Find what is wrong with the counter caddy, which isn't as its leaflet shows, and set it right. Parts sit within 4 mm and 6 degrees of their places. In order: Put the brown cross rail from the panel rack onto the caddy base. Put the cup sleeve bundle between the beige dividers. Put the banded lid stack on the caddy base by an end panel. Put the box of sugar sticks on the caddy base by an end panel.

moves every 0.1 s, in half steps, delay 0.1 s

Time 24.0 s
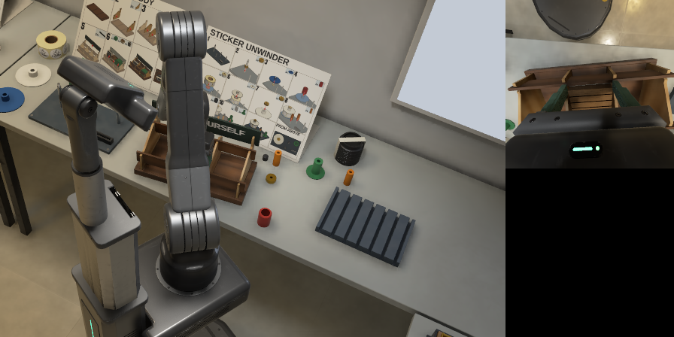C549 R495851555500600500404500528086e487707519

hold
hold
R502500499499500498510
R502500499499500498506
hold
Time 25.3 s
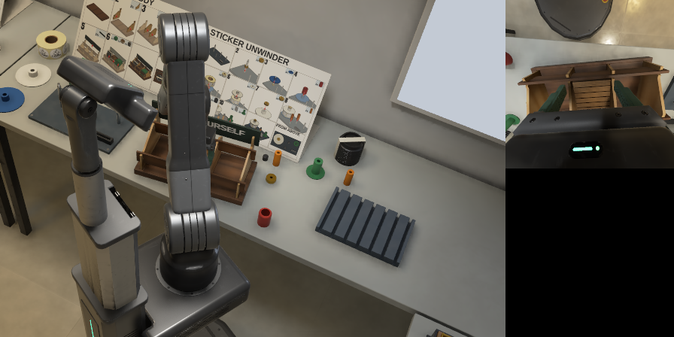C549 R497843555500600500404500528092e490703512

R582452516
R592454518
R594456519500502500500
R596458520
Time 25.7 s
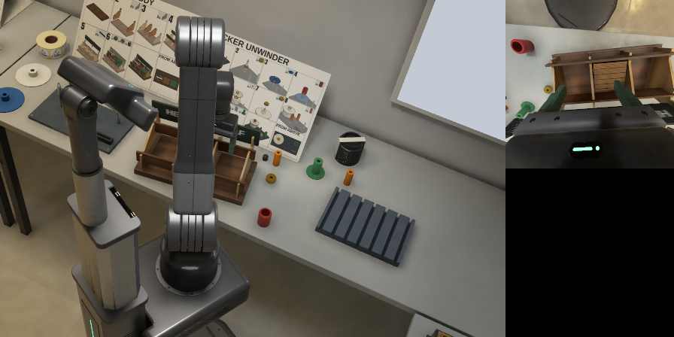C549 R510834558500600500404500528092e498700506

R596462520502502499500
R597466522500504497500
R598472524499504498500
R600482527499506498500
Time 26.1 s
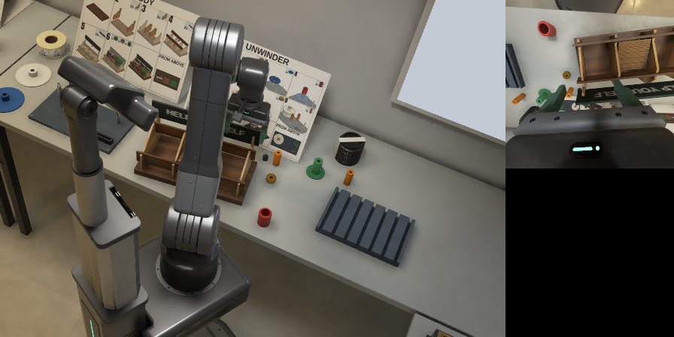C549 R534824564499600500405499530092e507699505

R602490528502508499500
R600500530502508499500
R599506531499508498504
R597514532499508498500
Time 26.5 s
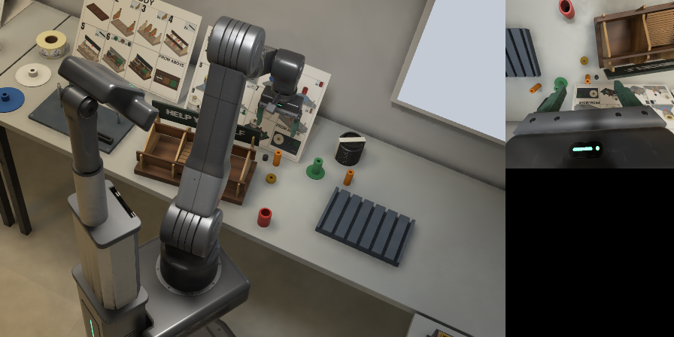C549 R556822570499600500406499535092e517703511

R596520530502508499506
R594526532502510499500
R593528533502510499500
R591530534502510499500
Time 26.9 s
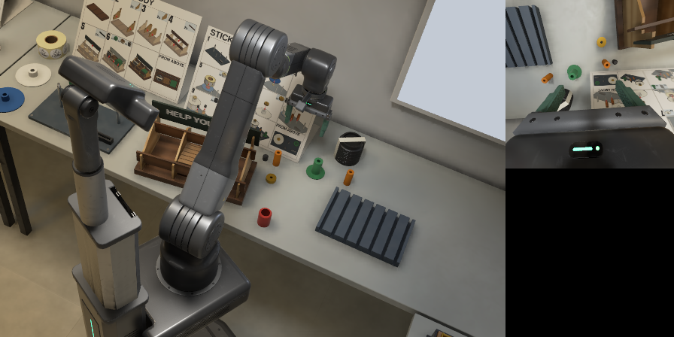C549 R578826578499600500409499541098e530712521

R591530534502510499500
R592532536499510498500
R591532537499510498503
R587532539502510499500
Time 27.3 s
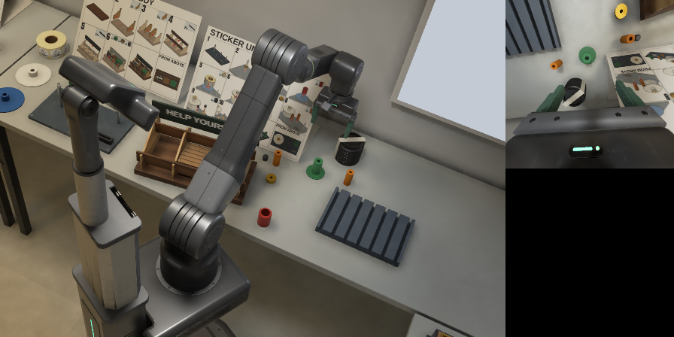C549 R599833586499600499412500548098e543725531

R581530537502510499500
R565524529502508499500
R543516520502506499500
R520508510
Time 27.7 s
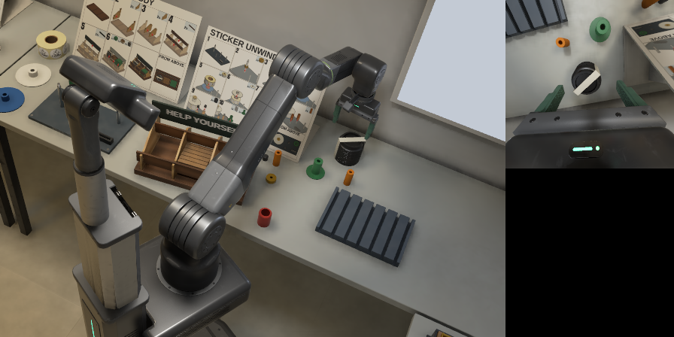C549 R616840594499600499416500554101e554741538

R507502502
R500498497
hold
hold
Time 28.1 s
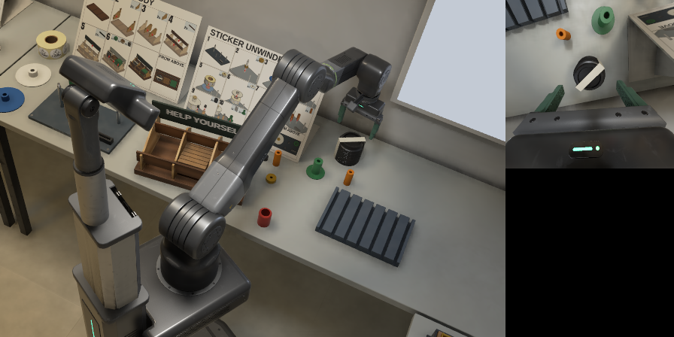C549 R619841595500600500417500555101e556744539

hold
hold
hold
R496498498
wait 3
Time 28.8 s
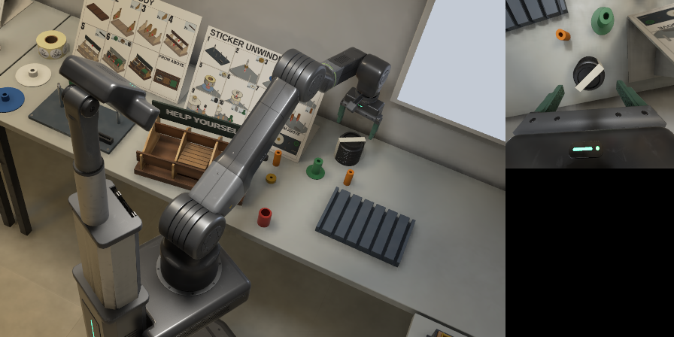C549 R619841595500600500417500555101e556744539

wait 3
R500516497500500500495
R502534499500500500490
R502546499500502500500
R502548499502502499487
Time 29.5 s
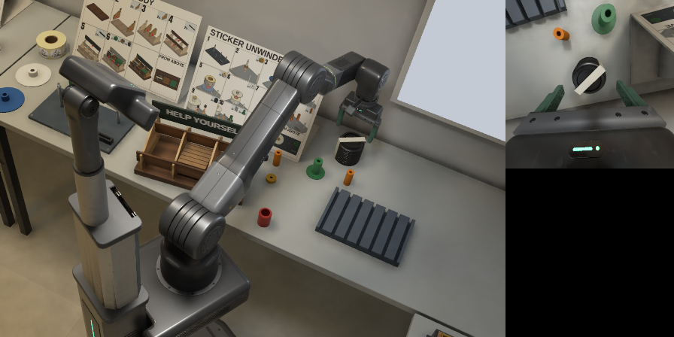C549 R619847596500600500417500555101e556746540

R502542499
R500530497500500500500
R500514497
hold
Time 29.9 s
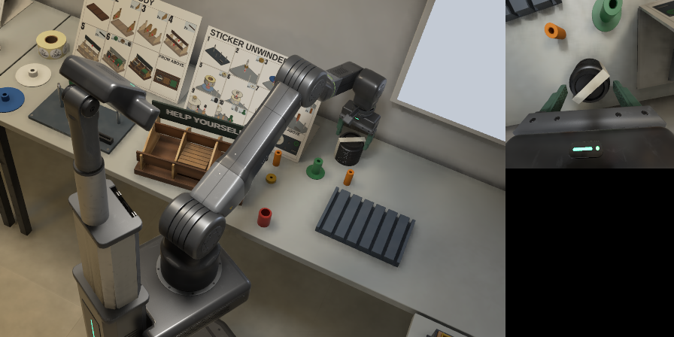C549 R619855595500600500417500556088e558751542

hold
R499498498500500500460
R499498498500500500460
R499498498500500500460
hold
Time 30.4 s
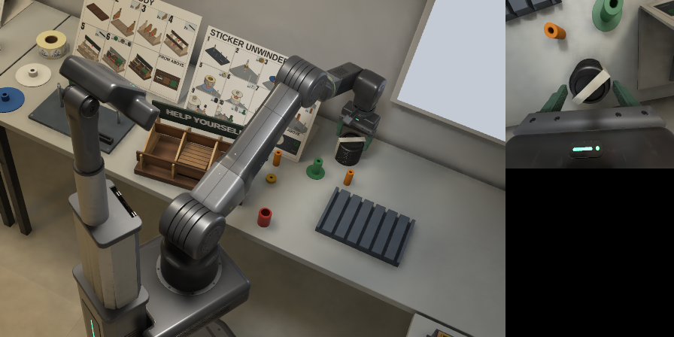C549 R619855596500600500417500556076e558751542

R499498498500500500490
R499498498500500500490
R500498497500500500490
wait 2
R499498498
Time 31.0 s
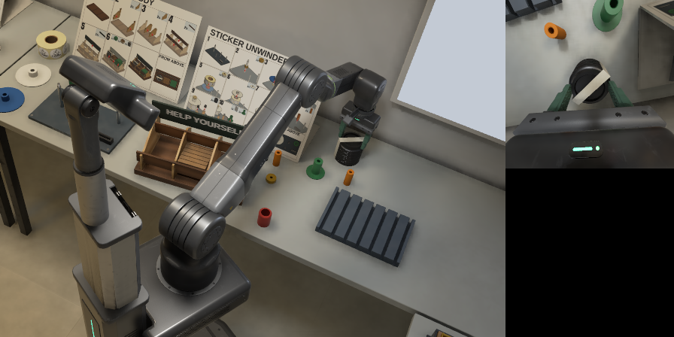C549 R619855595500600500417500556070e558751542

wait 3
R499470498502500499500
R495438496
R480414490
R465406484500502500500
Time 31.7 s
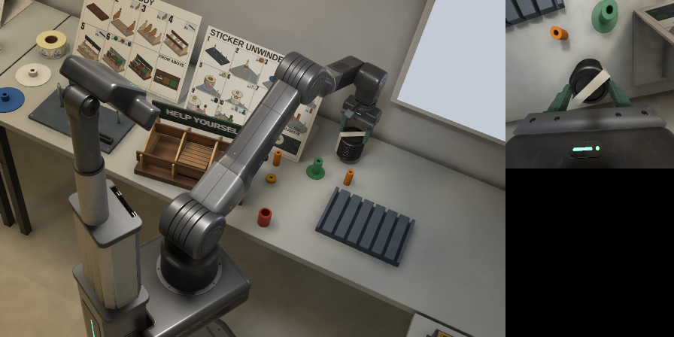C549 R619846595500600500417500556070e557747541

R449404479500506500500
R437412473498510501500
R424426469498514501500
R416438465501516502500
